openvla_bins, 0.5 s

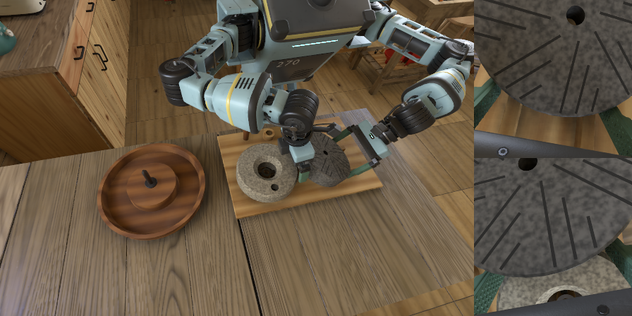R 166 7 647, 18 49 85, 21 82 -52, 110. L 319 0 698, -67 51 53, -22 -83 52, 110. Base. Camera 634, 3 -54 -84

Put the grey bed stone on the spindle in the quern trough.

127 127 127 128 128 128 255 127 133 136 125 112 131 255 128 128 128
